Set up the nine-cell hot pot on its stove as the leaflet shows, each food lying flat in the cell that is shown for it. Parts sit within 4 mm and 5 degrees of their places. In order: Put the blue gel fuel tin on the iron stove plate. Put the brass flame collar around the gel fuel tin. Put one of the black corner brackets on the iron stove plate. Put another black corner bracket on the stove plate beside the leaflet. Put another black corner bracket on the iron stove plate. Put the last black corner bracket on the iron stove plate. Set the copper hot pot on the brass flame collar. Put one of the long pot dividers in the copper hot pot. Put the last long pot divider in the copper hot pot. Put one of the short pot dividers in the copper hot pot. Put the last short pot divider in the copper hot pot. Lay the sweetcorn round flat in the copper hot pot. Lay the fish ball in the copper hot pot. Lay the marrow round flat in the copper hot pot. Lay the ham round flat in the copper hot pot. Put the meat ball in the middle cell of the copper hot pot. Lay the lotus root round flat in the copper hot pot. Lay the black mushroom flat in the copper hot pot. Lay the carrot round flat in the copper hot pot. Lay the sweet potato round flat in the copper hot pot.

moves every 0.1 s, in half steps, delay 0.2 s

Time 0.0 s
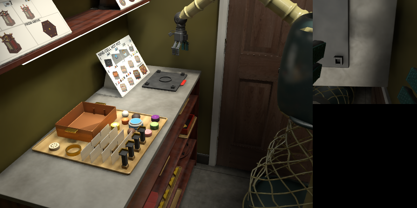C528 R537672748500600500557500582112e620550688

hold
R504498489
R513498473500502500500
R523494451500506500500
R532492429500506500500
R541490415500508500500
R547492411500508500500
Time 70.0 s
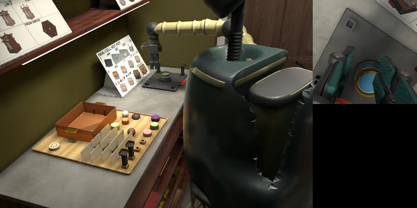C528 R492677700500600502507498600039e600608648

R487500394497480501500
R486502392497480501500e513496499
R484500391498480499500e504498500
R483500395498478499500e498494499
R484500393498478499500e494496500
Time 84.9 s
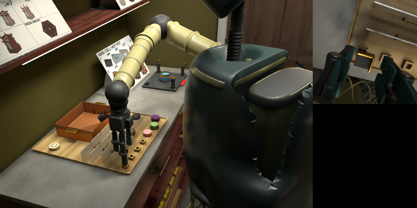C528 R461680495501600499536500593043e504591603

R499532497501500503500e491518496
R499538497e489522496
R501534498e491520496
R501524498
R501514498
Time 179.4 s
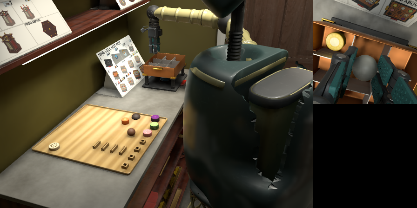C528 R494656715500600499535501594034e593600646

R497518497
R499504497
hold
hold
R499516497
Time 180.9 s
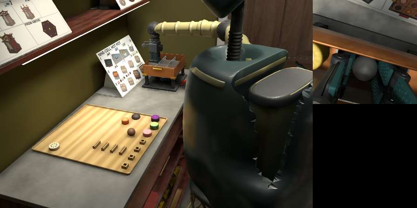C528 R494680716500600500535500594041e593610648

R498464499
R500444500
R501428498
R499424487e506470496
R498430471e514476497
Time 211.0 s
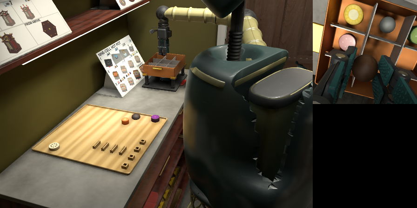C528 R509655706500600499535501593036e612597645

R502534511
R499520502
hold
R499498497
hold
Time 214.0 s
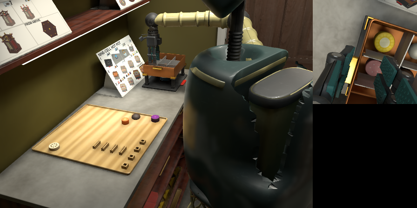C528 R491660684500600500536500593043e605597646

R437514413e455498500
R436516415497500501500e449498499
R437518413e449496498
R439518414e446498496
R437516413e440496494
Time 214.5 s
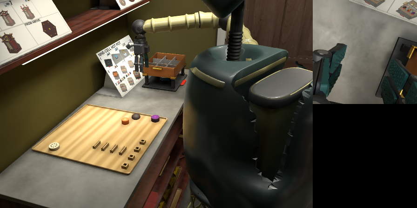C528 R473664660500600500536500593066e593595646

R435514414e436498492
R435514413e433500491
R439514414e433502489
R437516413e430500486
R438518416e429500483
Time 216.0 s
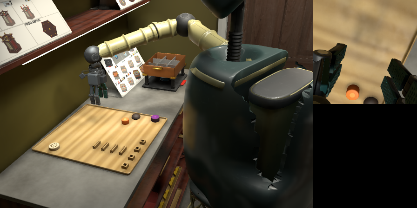C528 R421677589501600499536500593066e534596629

R437518413e426514448
R435518413e426516443
R437518413e427516439
R438516411e430516436
R438514411e432518433
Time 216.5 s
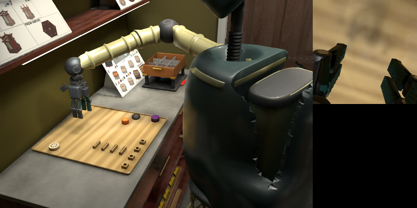C528 R403682565501600499536500593066e513600614

R438514411e435520430
R439518414e438520427
R444522418e441522426
R449528427e448528430
R455534440e457530438
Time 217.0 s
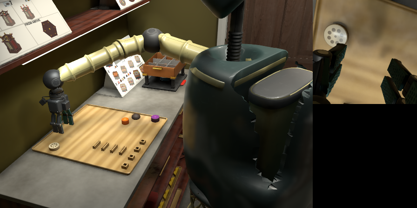C528 R384688539501600499536500593066e490606590

R468538462e470530456
R484534481
R496520494
hold
hold
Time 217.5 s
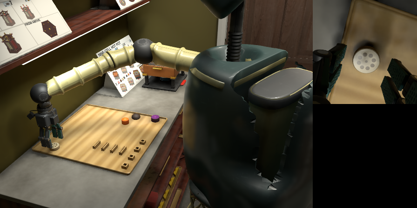C528 R377696529501600499536500593066e483612580

hold
R499514504
R498528506
R499526504
R499514502
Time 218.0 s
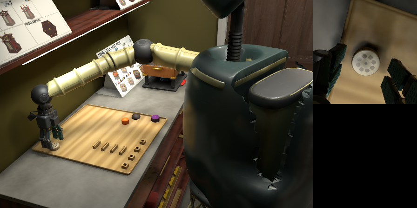C528 R377698529500600499536501593066e483613580

hold
hold
R500500500500500500476
hold
hold
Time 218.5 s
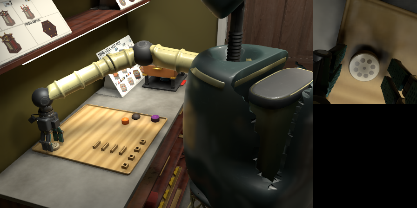C528 R377701530500600499536501593066e483615580

hold
R502498501
R507484509e508496514
R517470524502500501496
R534464545
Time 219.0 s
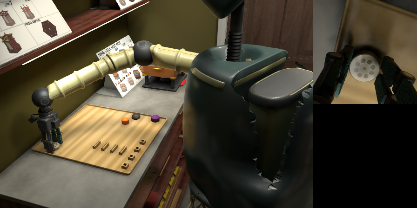C528 R377701530500600499536501593045e483615580

R547466566e545470567
R555470579e556476577
R557474586e560480577
R560476590499500497500e562478573
R562480589e567478571
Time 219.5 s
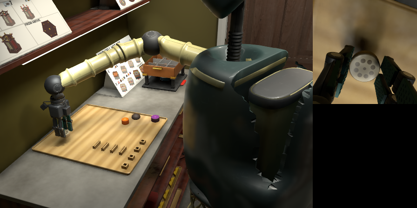C528 R388692546499600500536500593044e493608595

R561480590e568480567
R560480590e570484564
R561480590e571482560
R563480587e574484557
R565480587e576484553
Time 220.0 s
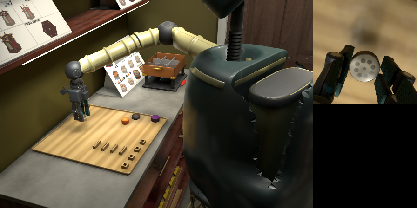C528 R405686570499600500535500594044e512602614

R564480589e577486549
R562478589e577486545
R560478588e576492542
R559478585e574492537
R561480586e575488533
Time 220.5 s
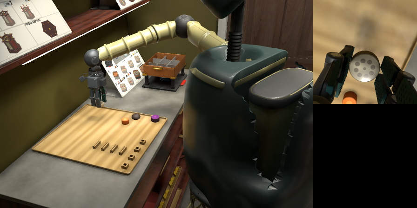C528 R423681595499600500535500594044e533598629

R561480586e574492531
R560478588e573496528
R562480589e576494525
R563480587e573494522
R561478586e570496519
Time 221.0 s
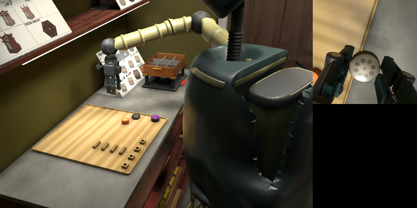C528 R441674622500600500535501593044e559596640

R560478588e569498516
R561480586e568498513
R560480583e560498511
R557478584e557500509
R558478587e557500507
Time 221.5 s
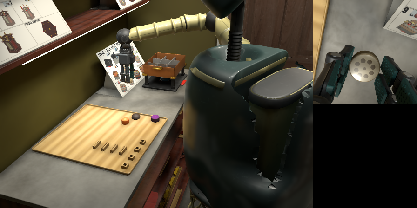C528 R457669644500600500535501594044e575595644

R560480588e554500506
R561482586e550502504
R559480585e546502503
R560478588e542500501
R562478589e540500501
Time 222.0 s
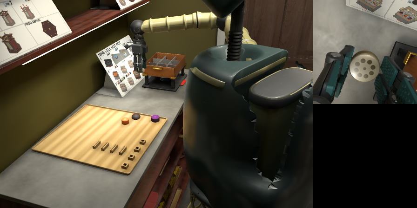C528 R474664668500600499536501593044e590596645

R561480586e536504501
R561478586e532502500
R562478584e525504501
R562476584e523504501
R561478586
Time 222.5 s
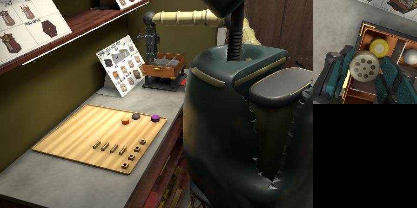C528 R491658692500600499535501594044e601596646

R561480586
R558484583e506502500
R555490579e499510504
R551502573e494510504
R541520561e494514504
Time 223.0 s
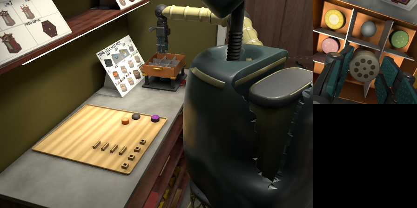C528 R508653716500600499535501593044e606597646

R529534546
R516538525
R507534509
R503520499
R499504497
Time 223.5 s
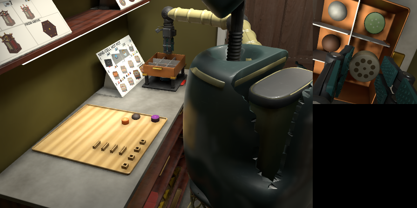C528 R517661729500600500535500593044e605602647

hold
hold
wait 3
R500496496
hold
R499498497
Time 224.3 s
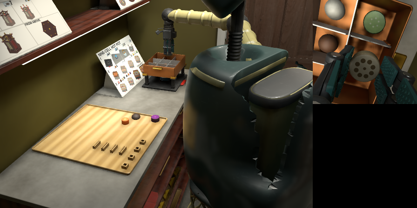C528 R517662729500600500536500593044e605602647

hold
hold
R498518499
R498538499
R496550499e498526506
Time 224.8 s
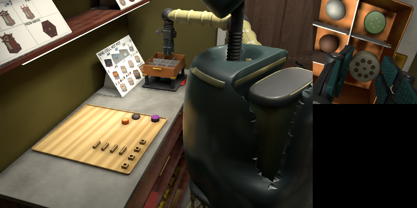C528 R517662729500600500536500593044e605602647

R496550499
R499538497
R500518496500500500514
R500506496500500500503
R501502498500500500504
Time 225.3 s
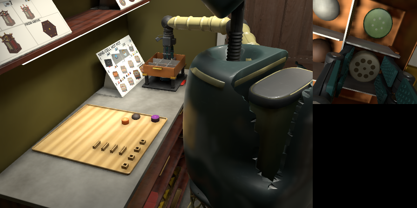C528 R516674729500600500536500593044e604607647

R500486500
R501466498
R501442498
R500428496e501476496
R495432481e508480497
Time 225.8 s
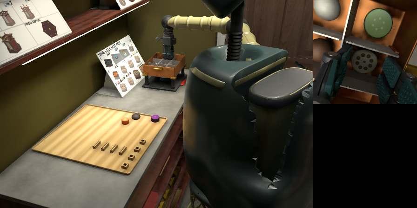C528 R516672729500600499536501593050e605605647

R490442466500502500500
R480462441500504500500
R468482417500504500500
R462500404498506499500e526492495
R463512402498506499516e518498498
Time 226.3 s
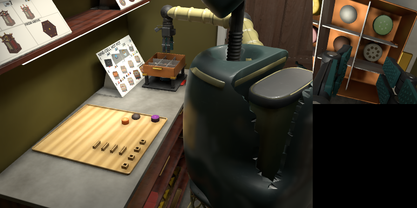C528 R514656721500600500537500593050e608599646

R461518401498504499500e516500498
R462518399498506499500e511500498
R461518397498506499500e504502500
R461520395497506501500
R461520395497506501500
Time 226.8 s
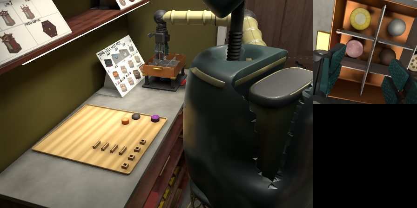C528 R504659695500600500542500591066e614597645

R461518395498506499500e489496500
R461516397498504499500e482500502
R460516399497504501500e478498502
R463516402497506501500e476496501
R464518398498506499500e470494501
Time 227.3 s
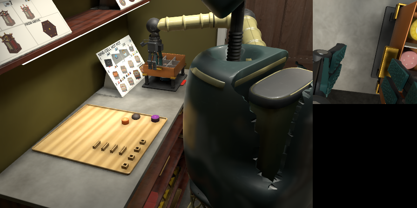C528 R494664666501600500546499589066e612596645

R463518397500506500500e465494501
R460516394499506502500e459494501
R462520393497506501500e452498501
R464522394498504499500e449496499
R465520396498504499500e445494498
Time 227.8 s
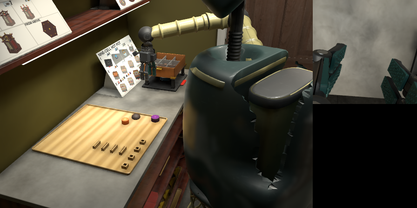C528 R482669635500600500552500585066e600594645

R465518396498506499500e441494497
R467520397499506502500e439496496
R469526402499506502500e438496493
R469538413e436508494
R472548429498504499500e438518495
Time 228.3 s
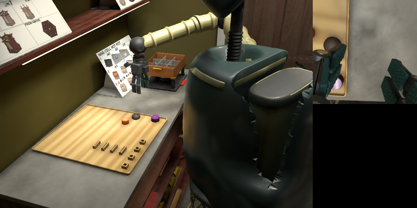C528 R474674610500600500556500583066e587592644

R478558453e449526498
R486566469e462528498
R495558485e477526499
R497544497e490522503
R499522502e500516504
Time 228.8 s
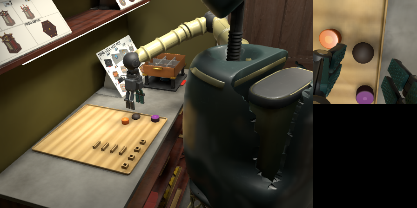C528 R467690592501600500558500581066e570598643

R500508500e503510503
Re502500501
hold
R500500500
R501510498
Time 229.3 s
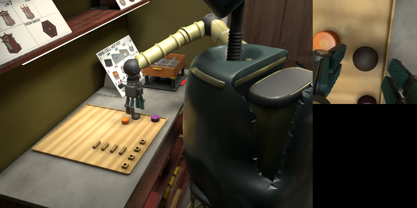C528 R467694592500600499558500581066e570600644

R501522498
R500526500
R502524501
R503518499
R501510498
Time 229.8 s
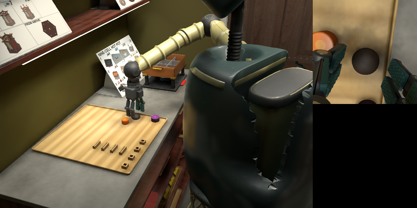C528 R467698592500600499558500581066e569602644

Re503510503
hold
hold
R500500500502500501474
hold
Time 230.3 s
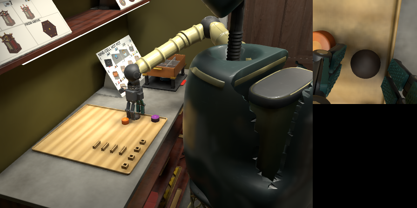C528 R467701592500600499558500581066e569604644

hold
hold
R499498502
R505484510
R513468522500498500500
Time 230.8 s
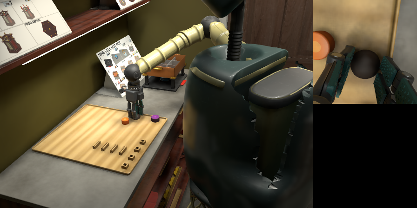C528 R467701592500600500558500581042e569604644

R525458542500496500500
R534454561500496500500e567488509
R540454574500494500500e578492509
R542458581498494499500e581488506
R545458584500494500500e578488503
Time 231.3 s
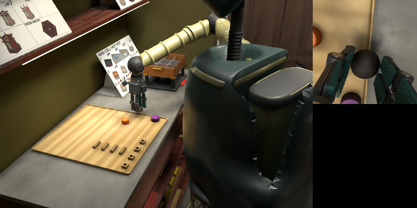C528 R472692601500600500556500583042e579599645

R547458585501492498500e575492501
R547460585501492498500e571494500
R547460585501494498500e572494498
R548460587501494498500e566496496
R547460585500494500500e562498494
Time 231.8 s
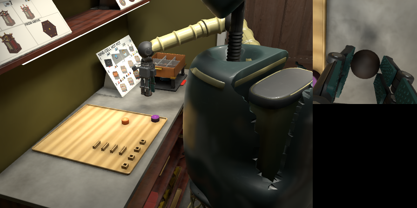C528 R485681625500600499551501586042e601597646

R545460584500494500500e554496493
R545460584503492499500e548498493
R546458586503492499500e546498492
R544456586501494498500e540496492
R545458584501494498500e535496492
